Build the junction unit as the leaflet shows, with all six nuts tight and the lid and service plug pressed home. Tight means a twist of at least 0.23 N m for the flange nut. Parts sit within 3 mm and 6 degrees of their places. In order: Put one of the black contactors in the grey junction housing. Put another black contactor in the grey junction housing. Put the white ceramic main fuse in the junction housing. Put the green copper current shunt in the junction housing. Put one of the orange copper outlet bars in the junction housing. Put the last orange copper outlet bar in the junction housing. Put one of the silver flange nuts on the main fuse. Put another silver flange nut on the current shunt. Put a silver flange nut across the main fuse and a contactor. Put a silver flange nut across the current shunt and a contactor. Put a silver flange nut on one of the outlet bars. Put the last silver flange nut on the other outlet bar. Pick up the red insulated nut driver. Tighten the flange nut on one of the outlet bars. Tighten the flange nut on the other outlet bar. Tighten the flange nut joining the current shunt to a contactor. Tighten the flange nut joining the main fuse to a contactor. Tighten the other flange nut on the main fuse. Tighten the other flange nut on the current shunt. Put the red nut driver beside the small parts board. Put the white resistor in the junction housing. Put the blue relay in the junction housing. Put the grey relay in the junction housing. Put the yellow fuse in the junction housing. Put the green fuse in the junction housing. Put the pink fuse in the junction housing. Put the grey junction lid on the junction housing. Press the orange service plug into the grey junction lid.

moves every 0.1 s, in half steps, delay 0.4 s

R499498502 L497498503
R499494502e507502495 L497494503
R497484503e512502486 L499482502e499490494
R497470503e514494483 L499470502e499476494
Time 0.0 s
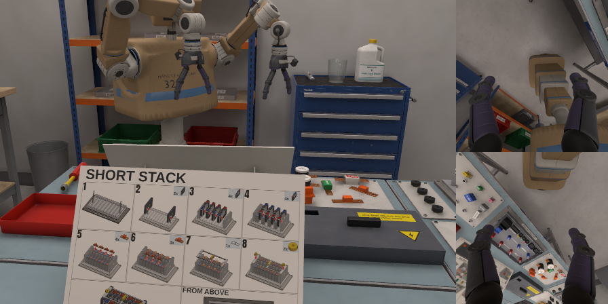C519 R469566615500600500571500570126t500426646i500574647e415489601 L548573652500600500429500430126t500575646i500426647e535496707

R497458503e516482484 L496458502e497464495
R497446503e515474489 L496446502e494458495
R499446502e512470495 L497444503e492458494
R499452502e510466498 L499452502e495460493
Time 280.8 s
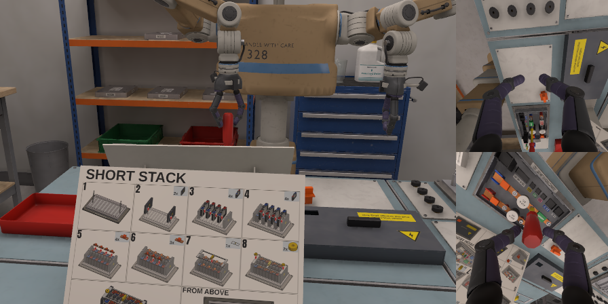C519 R499577559499600500570500571037t500473646i500526646e455481576 L614576538500600500486500401024t500520646i500480646e655489567

R497496503500390500500
R499496502500388500500
R499498502500390500500e512486505
R499498502500390500500
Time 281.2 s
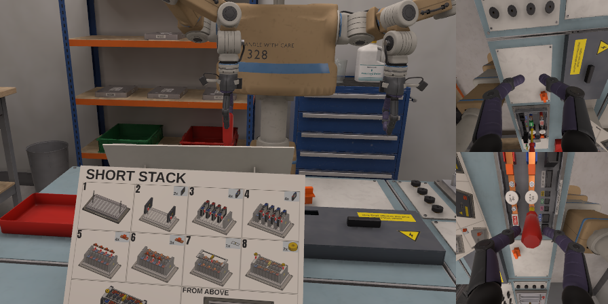C519 R499578560499600500495500600037t500473646i500526646e456478577 L614576538500600500486500401024t500520646i500480646e655489567

R497498503500388500500
R497498503501390498500
R497498503501388498500e508486506
R496496502498390499500
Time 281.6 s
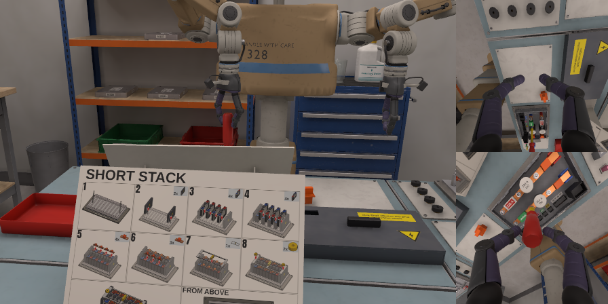C519 R499577559499600500422500563037t500473646i500526646e458475578 L614576538500600500486500401024t500520646i500480646e655489567

R497496503498390499500
R497498503500386500500
R497498503500388500500e500504497
R499498502500390500500
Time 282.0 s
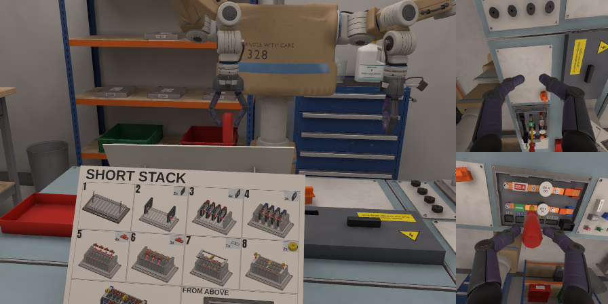C519 R499577559500600500401500485037t500473646i500526646e460472579 L614576538500600500486500401024t500520646i500480646e655489567

R497498503500396500500
R497498503500434500500
R499498504500476500500
hold
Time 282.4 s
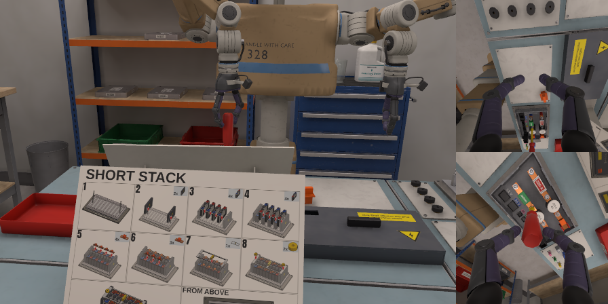C519 R499577559500600500445500417037t500473646i500526646e460471580 L614576538500600500486500401024t500520646i500480646e655489567

R499498502
Rt500504500i500495500
hold
R500496503501502498500t500504500
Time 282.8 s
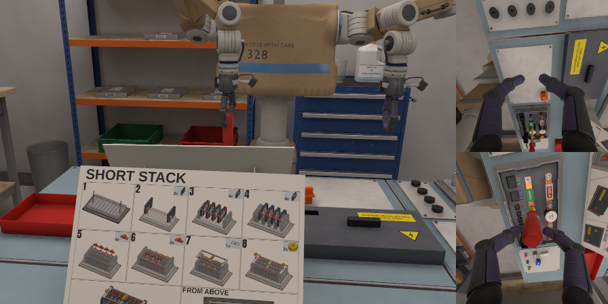C519 R499577560500600500472500404037t500473646i500526646e461471580 L614576538500600500486500401024t500520646i500480646e655489567

R500496503500512497500t500504500i500496500
R499498504498528499500t500507498i500489497
R497498503500562500500t500518493i500473488
R497498503500594500500t500526488i500461479
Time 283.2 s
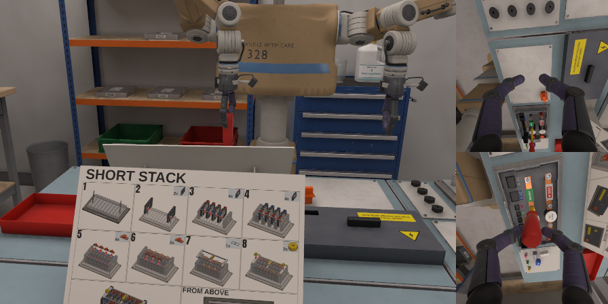C519 R499577559500600500471500404029t500476646i500522646e461471580 L614576538500600500486500401024t500520646i500480646e655489567

R497498503500610500500t500523490i500467483e495512493
R497498503500612500500t500521491i500469485
R499498504500612500500t500519492i500472487
R499498504500612500500t500518493i500474489
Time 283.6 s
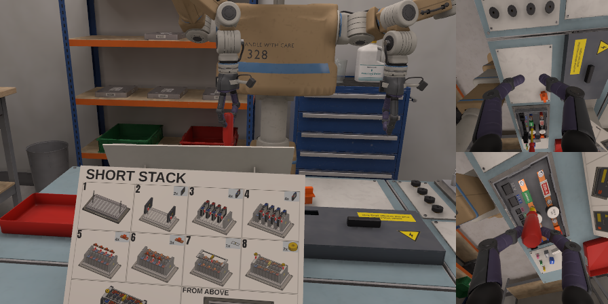C519 R499577559501600500433500426024t500479645i500519646e459473579 L614576538500600500486500401024t500520646i500480646e655489567

R499498502500610500500t500517494i500475490
R499498502500612500500i500476490e499512494
R497498503500612503500t500516494i500477490
R497498503502614501500t500515495i500478491
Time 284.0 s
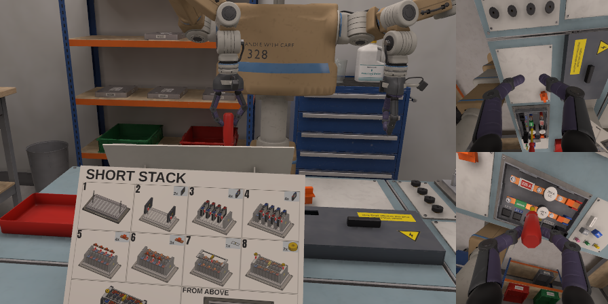C519 R499577560501600500400501500023t500479645i500519646e457475578 L614576538500600500486500401024t500520646i500480646e655489567

R500498503500614500500t500514495i500479492
R497498503500614500500i500480492
R497498503500610500500t500513495e498512496
R499498504500612500500t500513496i500481493
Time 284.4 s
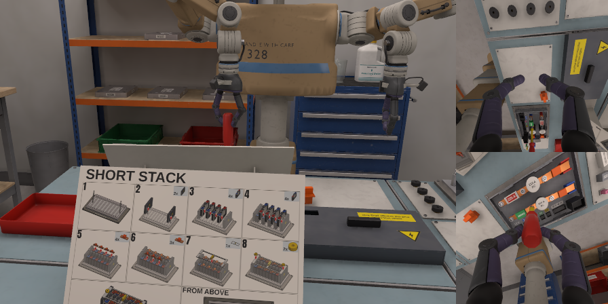C519 R499577559500600500432500574024t500479645i500519646e456478577 L614576538500600500486500401024t500520646i500480646e655489567

R499498504500612500500
R497498503500612500500i500482493
R497498503500612500500t500512496e501512496
R499498504500604500500t500511496i500483494
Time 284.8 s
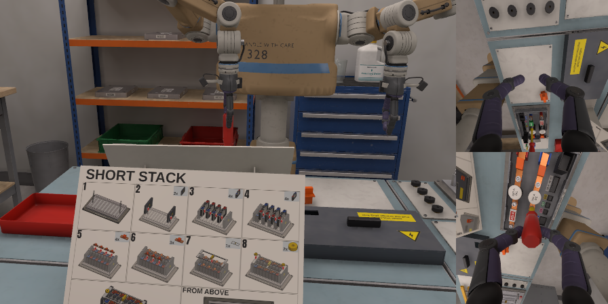C519 R499577559500600500500500600024t500479645i500519646e455480576 L614576538500600500486500401024t500520646i500480646e655489567

R499498504500564500500i500484494
R499498502500524500500t500510497
Ri500485495
hold
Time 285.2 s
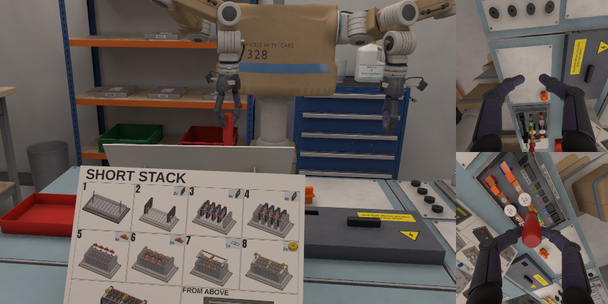C519 R499577559500600500579500561024t500479646i500520646e453484575 L614576538500600500486500401024t500520646i500480646e655489567

Rt500508497i500489496
Rt500503499i500496499
Rt500499500i500501500
Rt500497500i500503500
Rt500495500i500505500
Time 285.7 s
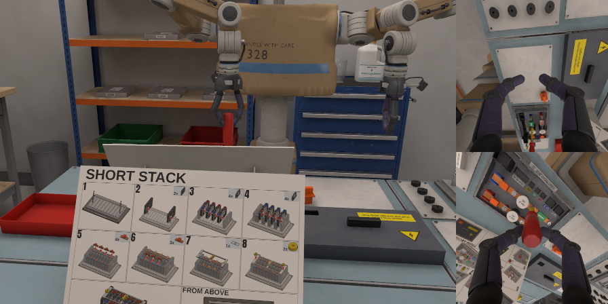C519 R499577559500600500585500552027t500478646i500521647e453484575 L614576538500600500486500401024t500520646i500480646e655489567

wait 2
Ri500502500
R497498503500498500500
R497498503500486500500t500499500i500501500
R499498504500466500500
R499498504500432500500
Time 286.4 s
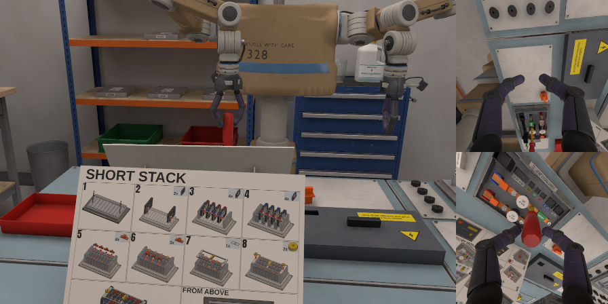C519 R499577559500600500585500552036t500473646i500526647e453484575 L614576538500600500486500401024t500520646i500480646e655489567

R497498503500402500500
R497498503500388500500e509484505
R497498503500386500500
R497498503500388500500
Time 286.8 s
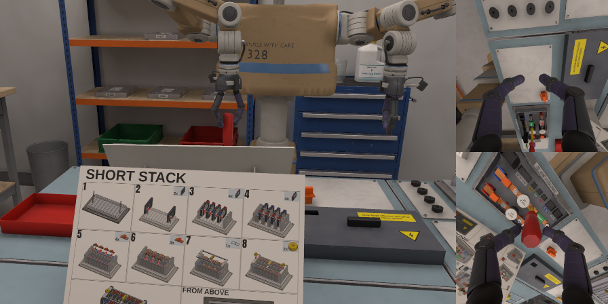C519 R499578560500600500568500573038t500472646i500526647e454484575 L614576538500600500486500401024t500520646i500480646e655489567

R497496503500386500500
R497498503500386500500e506484505
R499498502500386497500
R499498502501388498500
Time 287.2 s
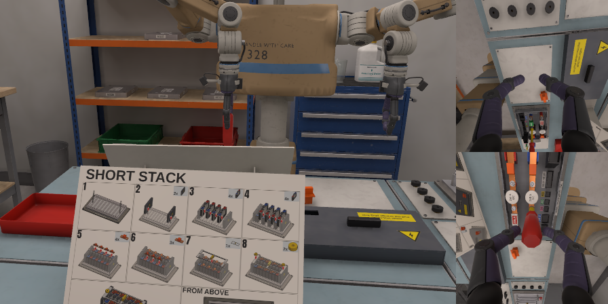C519 R499578559499600500490500599038t500472646i500526647e455480576 L614576538500600500486500401024t500520646i500480646e655489567

R497496503500386500500
R497496503498386499500e510484506
R499498504498388499500
R497498503500386500500
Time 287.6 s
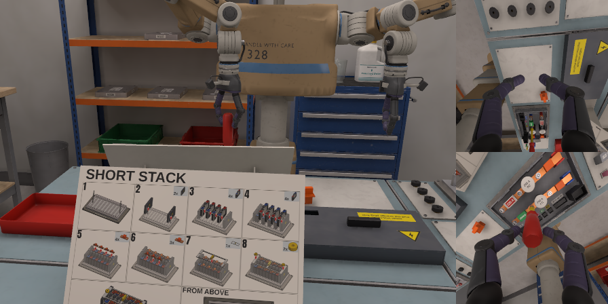C519 R499578559500600500418500558038t500472646i500526647e456478577 L614576538500600500486500401024t500520646i500480646e655489567

R497498503500384500500
R499498502501386498500
R499498502501384498500e510486506
R497498503498384499500
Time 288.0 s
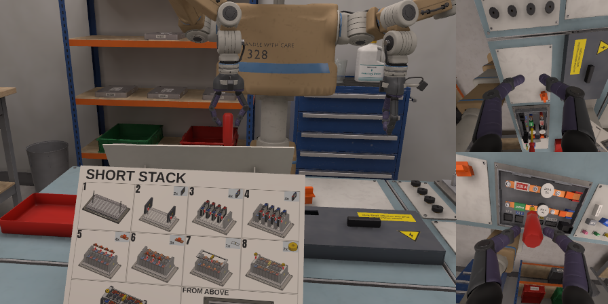C519 R499578560500600500403500476038t500472646i500527647e459474578 L614576538500600500486500401024t500520646i500480646e655489567

R497496503498392499500
R497498503500434500500
R499498502500478500500
R497498503500496500500
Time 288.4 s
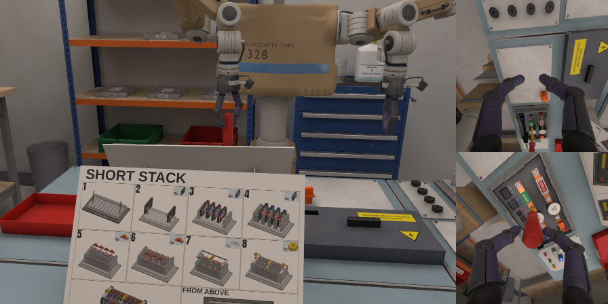C519 R499578559500600500445500416038t500472646i500527647e460472579 L614576538500600500486500401024t500520646i500480646e655489567

hold
hold
hold
Rt500511500i500489500
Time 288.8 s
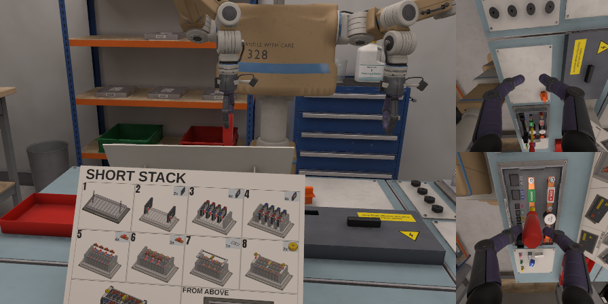C519 R499578560500600500483500401038t500472646i500527647e461471580 L614576538500600500486500401024t500520646i500480646e655489567

Rt500507498i500489497
Rt500503500i500496500
Rt500504499i500493498
R499496502t500518494i500477491
Rt500529487i500462479
R497496503500506500500t500531484i500458474
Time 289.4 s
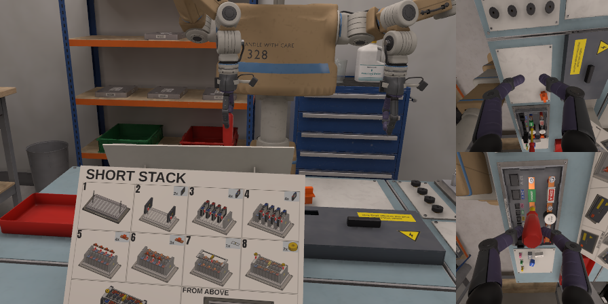C519 R499578560500600500482500402027t500477645i500521646e461471580 L614576538500600500486500401024t500520646i500480646e655489567

R497498503500518500500i500457474
R497498503500532500500
R497496503500546500500t500529485
R497496503500542500500
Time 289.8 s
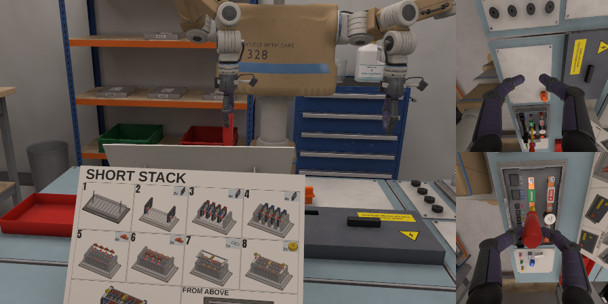C519 R499577559500600500481500402023t500480645i500520646e461471580 L614576538500600500486500401024t500520646i500480646e655489567

R497498503500522500500
hold
R500496503
hold
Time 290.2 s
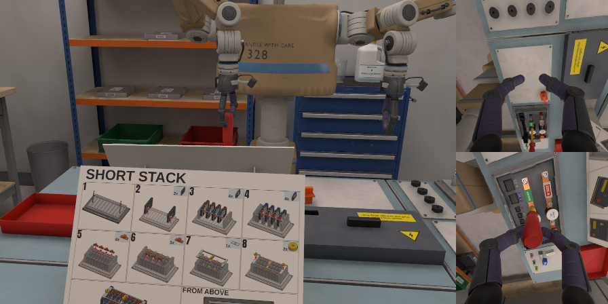C519 R499578559500600500454500411023t500481645i500520646e460472579 L614576538500600500486500401024t500520646i500480646e655489567

R497498503498520499500e504498501
R497498503498556499500
R497496503500580500500
R497496503500588500500
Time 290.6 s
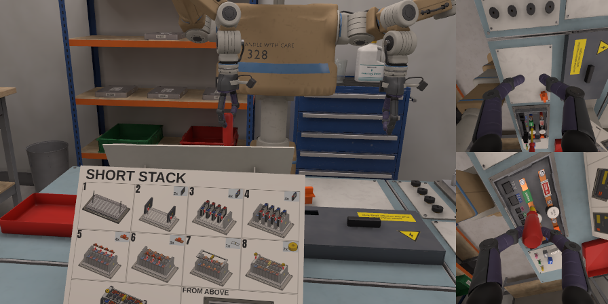C519 R499578559500600500452500412023t500481645i500520646e460472579 L614576538500600500486500401024t500520646i500480646e655489567

R497498503500588500500
R499498504500586500500
R499496504500580500500
R497496503500578500500
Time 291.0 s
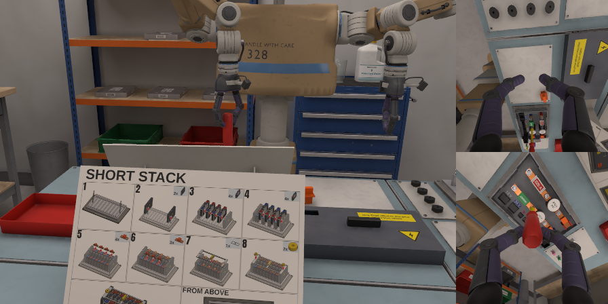C519 R499578559500600500415500448023t500481645i500520646e459473579 L614576538500600500486500401024t500520646i500480646e655489567

R499498502500574500500
R499498502500570500500e500506497
R497496503500562500500
R497496503500558500500
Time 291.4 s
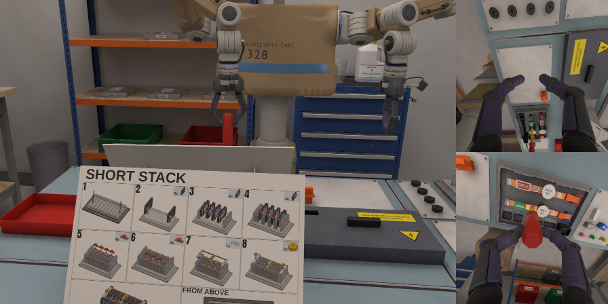C519 R499578560500600500400500505023t500481645i500520646e457476578 L614576538500600500486500401024t500520646i500480646e655489567

R497498503500544500500
hold
hold
hold
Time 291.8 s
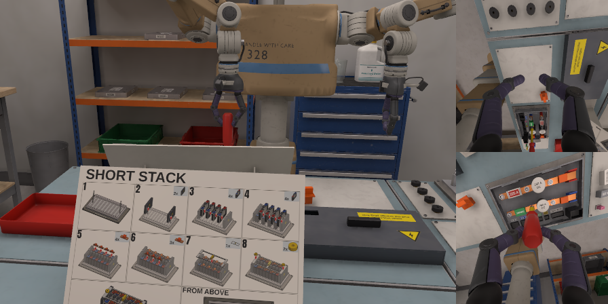C519 R499578559500600500412500548023t500481645i500520646e456477577 L614576538500600500486500401024t500520646i500480646e655489567

R497496503500486500500
R497496503500468500500
R499490502500476500500
R499484502
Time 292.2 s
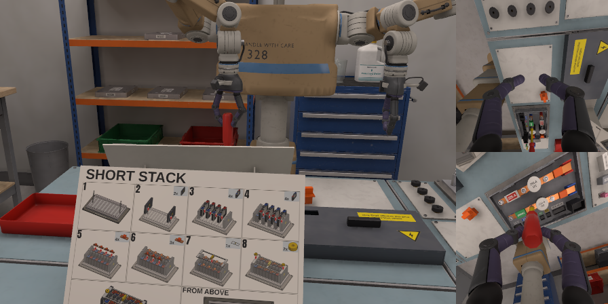C519 R499578559500600500416500554023t500481645i500520646e456477577 L614576538500600500486500401024t500520646i500480646e655489567

R500478503
R499476504
R499478504
hold
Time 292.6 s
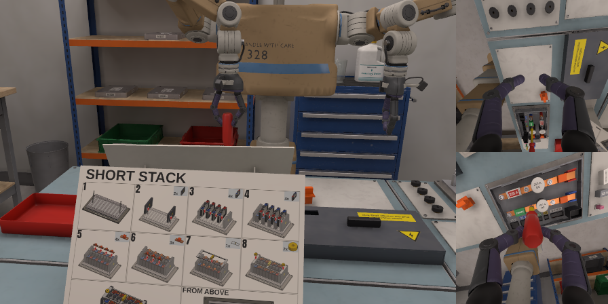C519 R499577559500600500408500540023t500481645i500520646e457476578 L614576538500600500486500401024t500520646i500480646e655489567

hold
hold
R497482495500492500500
R496466483500476500500
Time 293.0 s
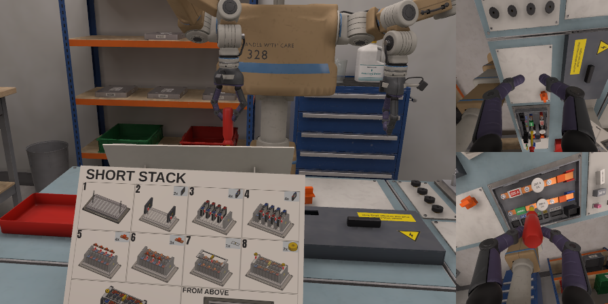C519 R499573560500600500409500540023t500481645i500520646e456474579 L614576538500600500486500401024t500520646i500480646e655489567

R495472459500448500500
R493490440500424500500e528494497
R491498435500420500500
R492502444498430499500
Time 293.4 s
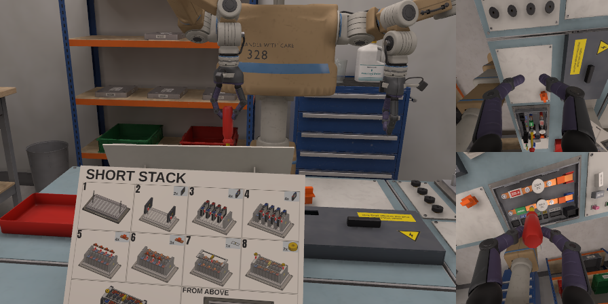C519 R499570558500600500406500533023t500481645i500520646e456472580 L614576538500600500486500401024t500520646i500480646e655489567

R496514468498456499500
R498522490497482500500
R497516500
R497504503
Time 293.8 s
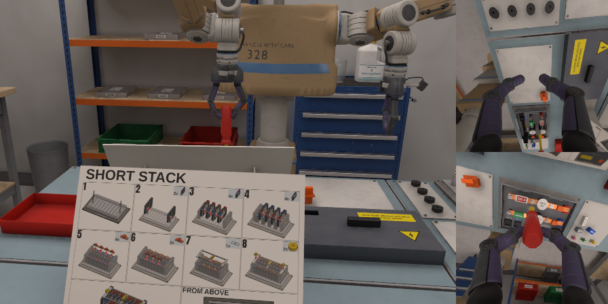C519 R498570544500600501402500480023t500481645i500520646e462472579 L614576538500600500486500401024t500520646i500480646e655489567

R499498504500500500500
hold
hold
R497496503
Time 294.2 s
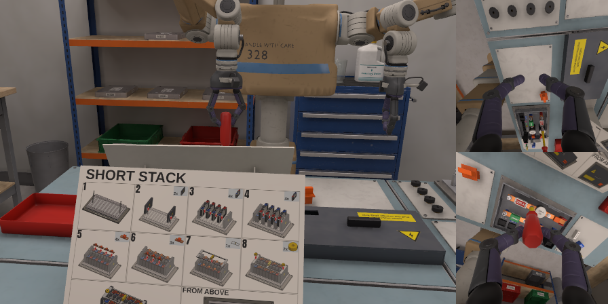C519 R497573543499600500404499472023t500481645i500520646e463474578 L614576538500600500486500401024t500520646i500480646e655489567

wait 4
R499498504
R499500504500498500500
R499502504
R497502503
R497504503
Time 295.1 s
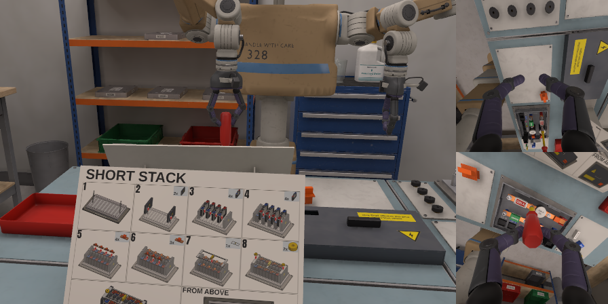C519 R498573543499600500404499472023t500481645i500520646e463474578 L614576538500600500486500401024t500520646i500480646e655489567

R497504503
R499502502
hold
hold
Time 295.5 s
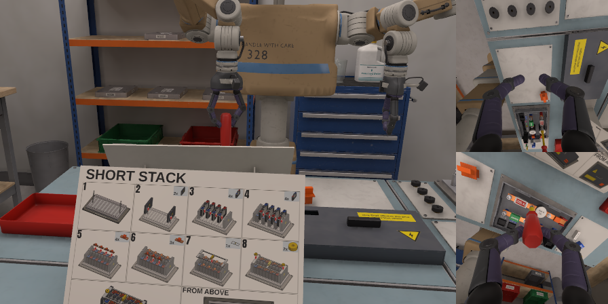C519 R498574543499600500404499471023t500481645i500520646e463475577 L614576538500600500486500401024t500520646i500480646e655489567

hold
R498500506498506499500t500524489i500463480
R498502506498520499500t500520492i500468485
R496502505500556500500t500517494i500472488
